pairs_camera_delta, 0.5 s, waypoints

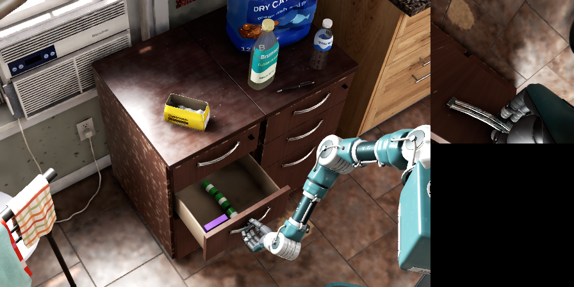R 124 270 1988, -56 -56 61, 7 70 71, 1, tips 16 37 124, 22 55 126, 4 50 124, -12 55 123, -28 53 110. Camera 1855, 3 -60 -80

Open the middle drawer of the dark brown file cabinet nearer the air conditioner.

position x=+11 y=+17 z=-18 rotation rx=-2.8 ry=+0.0 rz=+2.8 grip=+42 thumb thumb_x=-1 thumb_y=-20 thumb_z=+1 index index_x=+0 index_y=+22 index_z=-1 middle middle_x=+0 middle_y=+28 middle_z=+0 ring ring_x=+0 ring_y=+21 ring_z=-2 little little_x=-1 little_y=+23 little_z=+0
